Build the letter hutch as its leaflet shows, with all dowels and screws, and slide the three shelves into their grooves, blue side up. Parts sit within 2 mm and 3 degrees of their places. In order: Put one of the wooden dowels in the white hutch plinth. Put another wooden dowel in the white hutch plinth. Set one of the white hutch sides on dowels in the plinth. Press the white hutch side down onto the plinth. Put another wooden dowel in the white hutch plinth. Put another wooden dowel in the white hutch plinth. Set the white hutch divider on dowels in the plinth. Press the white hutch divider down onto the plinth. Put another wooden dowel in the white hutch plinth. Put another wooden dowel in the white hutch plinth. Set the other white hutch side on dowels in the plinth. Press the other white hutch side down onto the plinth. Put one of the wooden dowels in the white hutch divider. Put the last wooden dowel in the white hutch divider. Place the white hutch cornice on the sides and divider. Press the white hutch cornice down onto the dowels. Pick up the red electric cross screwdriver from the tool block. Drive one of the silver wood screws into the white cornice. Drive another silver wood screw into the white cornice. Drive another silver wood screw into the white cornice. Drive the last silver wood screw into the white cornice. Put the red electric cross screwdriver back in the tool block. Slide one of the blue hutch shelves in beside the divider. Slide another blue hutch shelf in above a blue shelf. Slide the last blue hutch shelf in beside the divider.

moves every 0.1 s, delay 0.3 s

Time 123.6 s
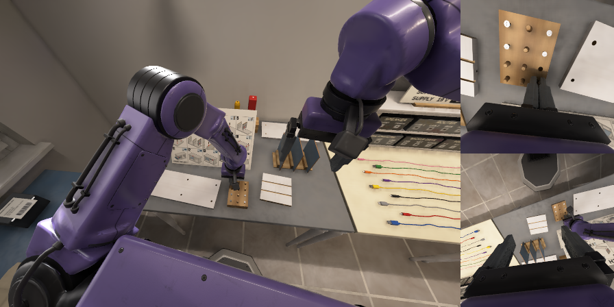C552 R539568298500600500403500525094e604522245 L502664335500600500401500511006e475536303 E514552

L481472497
L466483497
L455493497
L451499497
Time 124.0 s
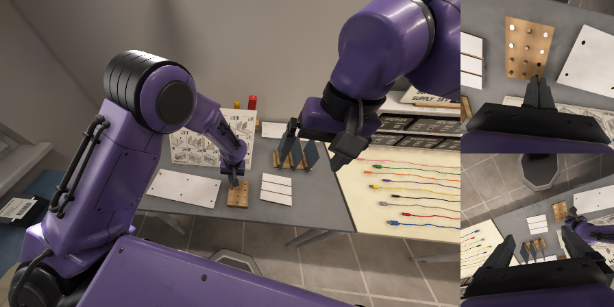C552 R539568298500600500403500525094e604522245 L499653334500600501401500511006e470528299 E514552

L449501496
L448501496
L448501495
L449501496
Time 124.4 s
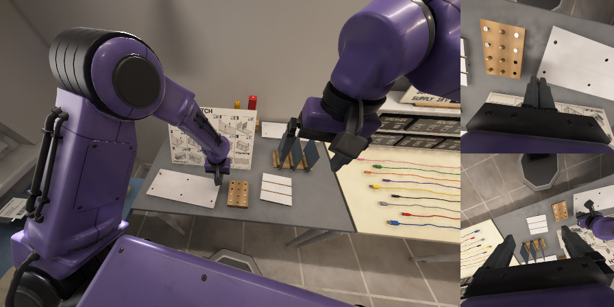C552 R539568298500600500403500525094e604522245 L482652333501600500401501511006e460523300 E514552

L449501496
L448501497
L448502497
L448501497
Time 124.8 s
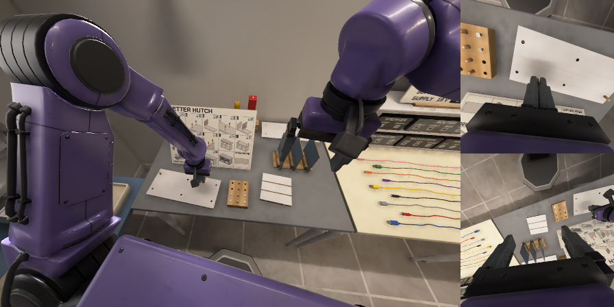C552 R539568298500600500403500525094e604522245 L463652332501600500401501511006e448520301 E514552

L449501496
L449500496
L449500496
L449501497
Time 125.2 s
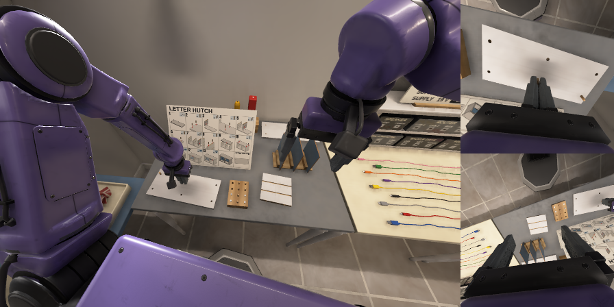C552 R539568298500600500403500525094e604522245 L446652331501600500401501511006e438520301 E514552

L449502497
L450504497e464506491
L455510499
L461516502
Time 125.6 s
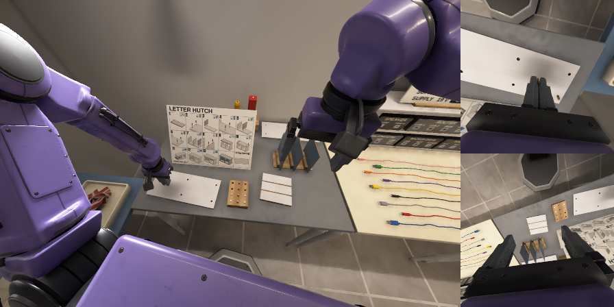C552 R539568298500600500403500525094e604522245 L425653329501600500401501511006e422520298 E514552

L472517504
L481514505
L491508503
hold
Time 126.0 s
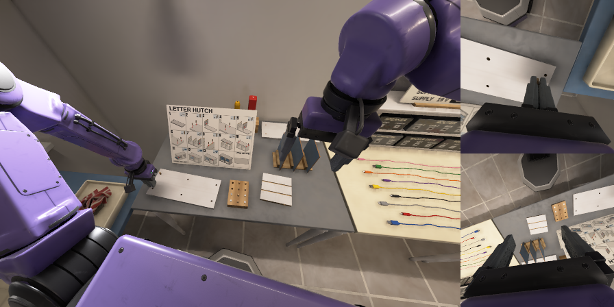C552 R539568298500600500403500525094e604522245 L411657330501600500401501511006e412523298 E514552

hold
L500499499500501500500
L500500500
hold
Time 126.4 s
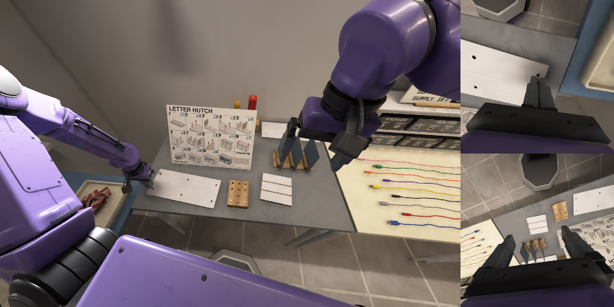C552 R539568298500600500403500525094e604522245 L408660331500600500401500511006e409527299 E514552

hold
L500503499
L499506499
L499508499
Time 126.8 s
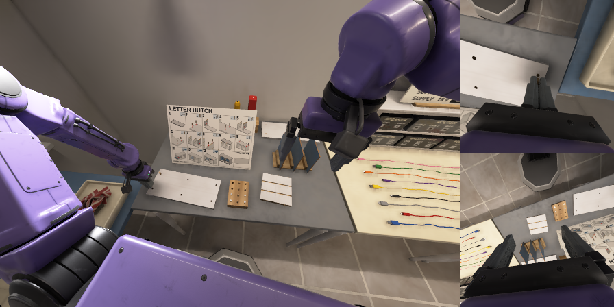C552 R539568298500600500403500525094e604522245 L408660331500600500401500512006e409527299 E514552

L499508499
L500506499
hold
hold
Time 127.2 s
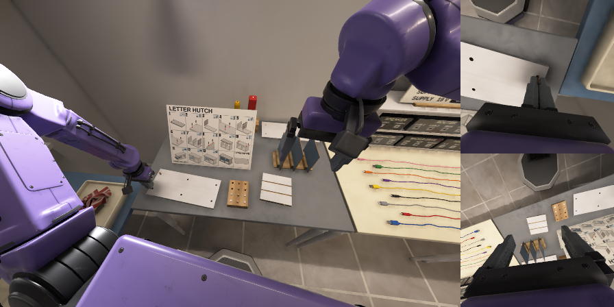C552 R539568298500600500403500525094e604522245 L407662330500600500401500512006e409528300 E514552

hold
L500501500
L500504500
L500507500
L500508500
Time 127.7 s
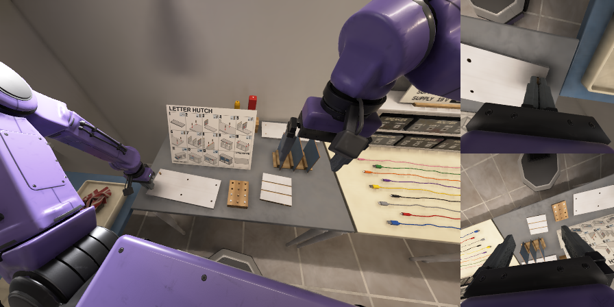C552 R539568298500600500403500525094e604522245 L407663330500600500401500512006e409529301 E514552

L500508500
L500508500
L500508500
L500508500
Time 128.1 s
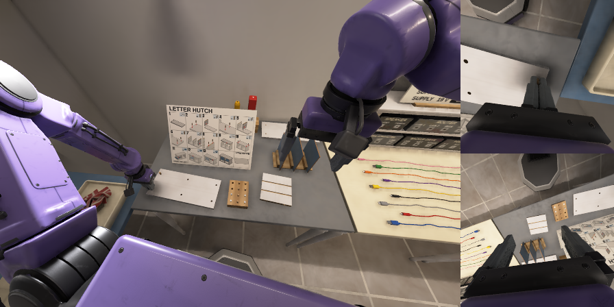C552 R539568298500600500403500525094e604522245 L407665330500600500401500512006e409531303 E514552

L500508500
L500508500
L500508500
L500508500
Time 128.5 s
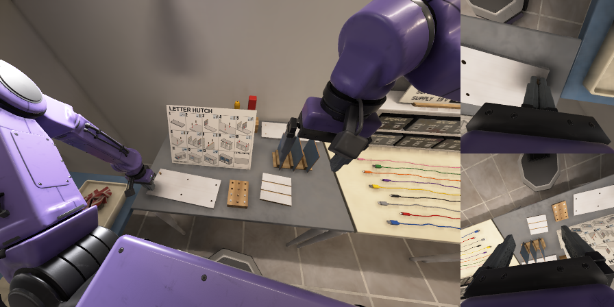C552 R539568298500600500403500525094e604522246 L407666331500600500401500512006e409532304 E514552

L500508500
L500509500
L500509501
hold
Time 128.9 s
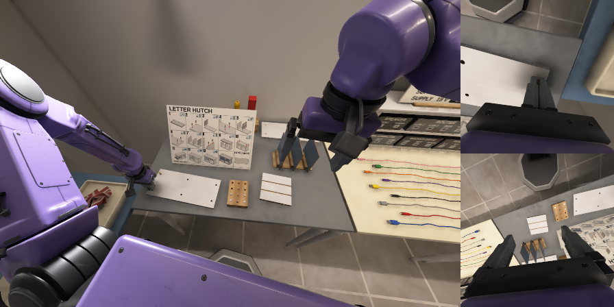C552 R539568298500600500403500525094e603522246 L407667331500600500401500512006e409532305 E514552

L499507501
L499508501
hold
L499508501
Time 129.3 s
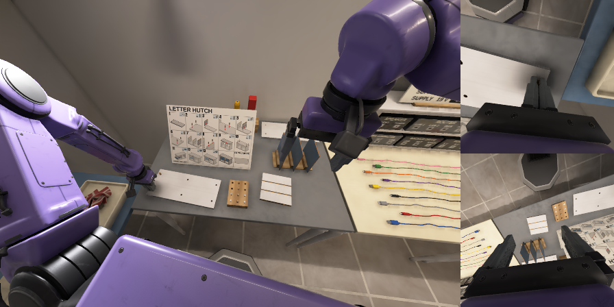C552 R539568298500600500403500525094e603522246 L407668331500600500401500512006e409533305 E514552

L499508501
L499509501
hold
L499509501
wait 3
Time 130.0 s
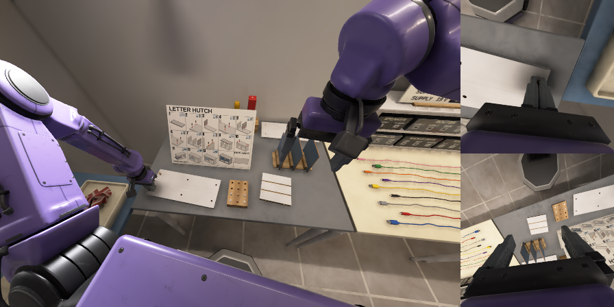C552 R539568298500600500403500525094e603522246 L407668331500600500401500512006e408534306 E514552

L499508501
hold
hold
hold
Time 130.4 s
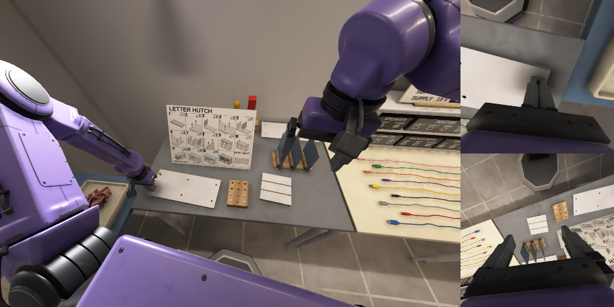C552 R539568298500600500403500525094e603522246 L407668331500600500401500512006e408534306 E514552

L499504501
L499506501
L499505501
hold
L499503501
hold
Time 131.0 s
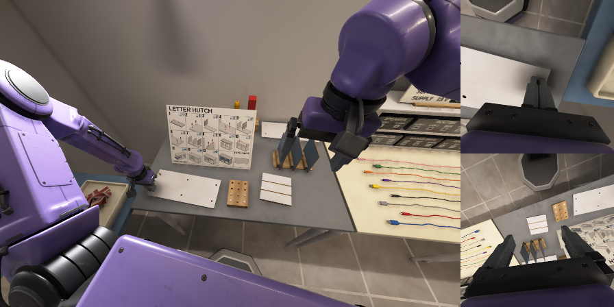C552 R539568298500600500403500525094e603522245 L407668330500600500401500512006e409534305 E514552

hold
hold
L499502501
hold
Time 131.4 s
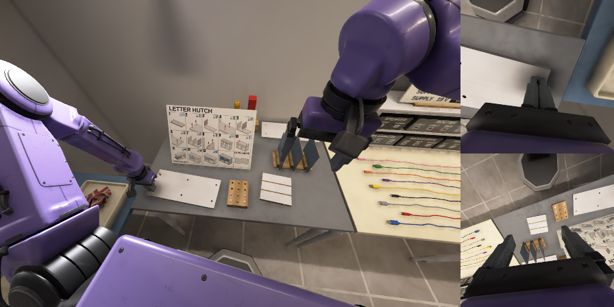C552 R539568298500600500403500525094e604522245 L407668330500600500401500512006e409534305 E514552

R499500501
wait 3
L499501500
L499500500
hold
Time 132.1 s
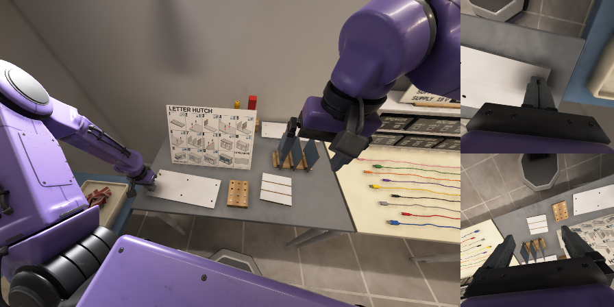C552 R539568298500600500403500525094e604522245 L407668330500600500401500511006e409534305 E514552

L500500500
hold
hold
hold
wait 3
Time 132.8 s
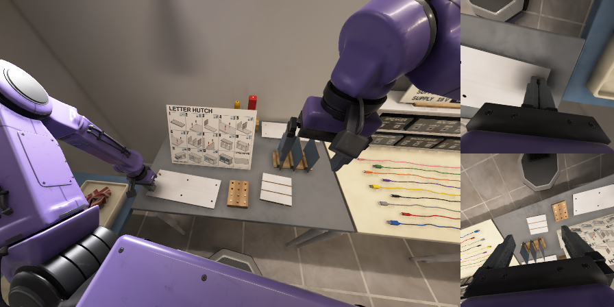C552 R539568298500600500403500525094e604522245 L407668330500600500401500512006e409533305 E514552

L500499500
hold
L499498500
hold
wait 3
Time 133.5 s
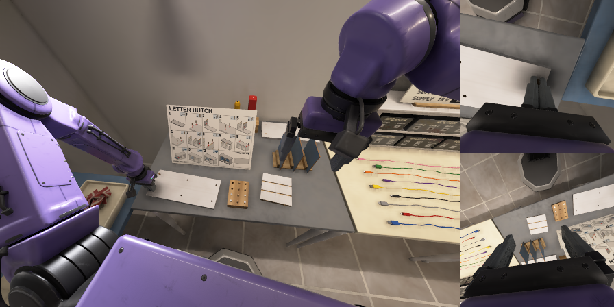C552 R539568298500600500403500525094e604522245 L407668330500600500401500512006e409533305 E514552

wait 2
L501499499500500500514
L501499499500500500512
hold
L500500500
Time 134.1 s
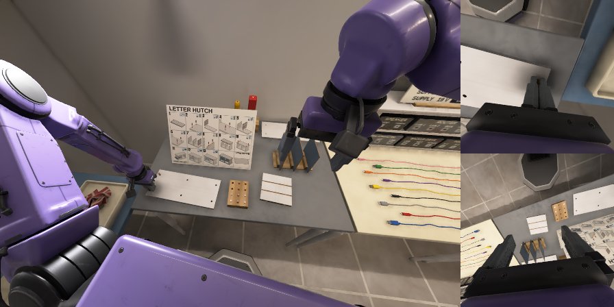C552 R539568298500600500403500525094e604522245 L407668330500600500401500512021e409533304 E514552

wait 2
L500494500
L500486501
L500474501
L500467502500501500506
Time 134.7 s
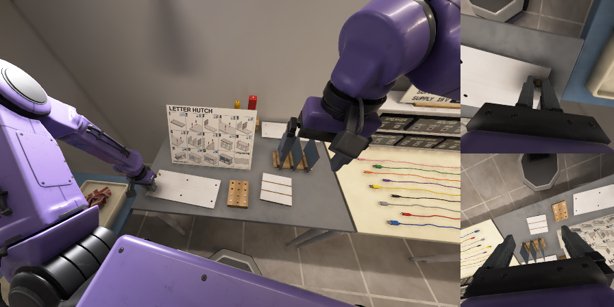C552 R539568298500600500403500525094e604522245 L407668330500600500401500512018e409533304 E514552

L500468503500507500500
L499475504500513500500
L499482505500518500500
L498484506500519500500
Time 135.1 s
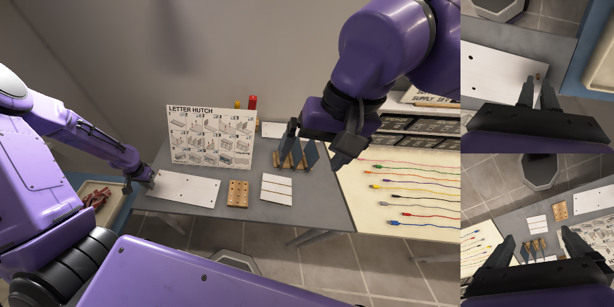C552 R539568298500600500403500525094e604522245 L407658331500600500401500513024e409525297 E514552

L498485506500520500500
L498484506500520500505
L498484506500520500500
L498484507500519500500
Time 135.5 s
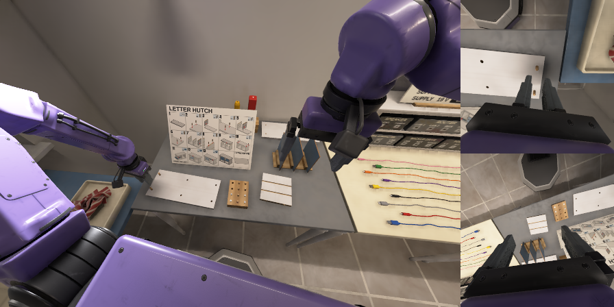C552 R539568298500600500403500525094e604522245 L407651332500600500406500534024e406522291 E514552

L498484507500519501500
L499485507500519501505
L499485507500519500500e497497492
L499484507500519500503e501496493
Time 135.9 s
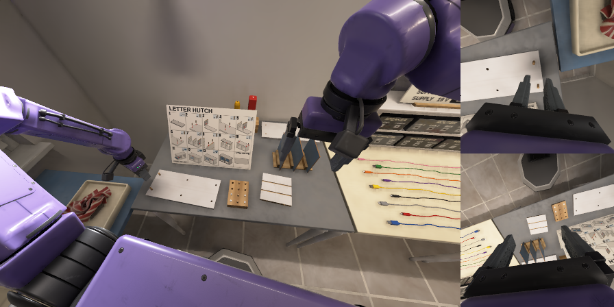C552 R539568298500600500403500525094e604522245 L406645335501600500418500557029e402521286 E514552

L499483507500519500500e504494494
L499484506500520500500e504495495
L499485506500520500500e503495496
L498485507500519500505e504495496
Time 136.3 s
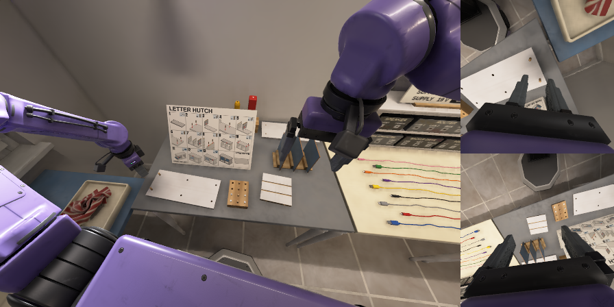C552 R539568298500600500403500525094e604522245 L406640337500600500432500573037e401520284 E514552

L498485507500519500500e504496497
L498485506500519500503e504496497
L499485505500519500500e504496496
L499485505500519500500e505496496
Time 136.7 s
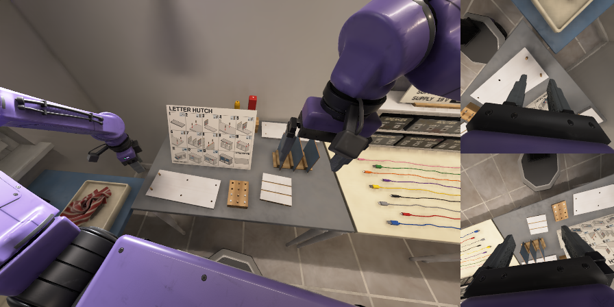C552 R539568298500600500403500525094e604522245 L405634340500600500453500588042e403518282 E514552

L499484506500519500500e505496497
L499484506500520500505e506495498
L499485506500520500500e508494499
L498485506500519500503e509495500
